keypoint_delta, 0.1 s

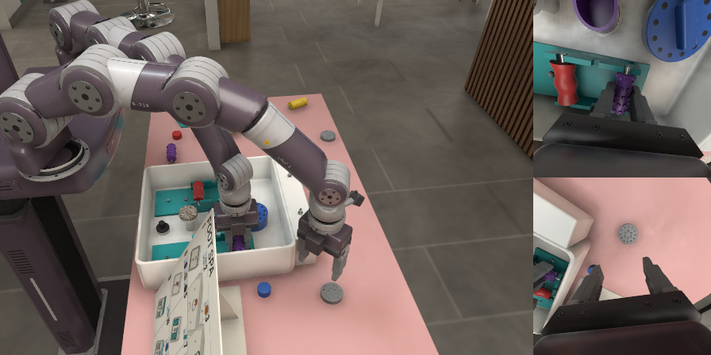R 113 723 559, 0 100 0, 79 0 -61, 70. L -68 803 681, 0 100 0, 99 0 16, 31. Base. Camera 1637, 0 66 75, 100 0 0

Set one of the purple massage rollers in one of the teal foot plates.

R500500500500500500500500500 L501503501495500500505500501 B500500500
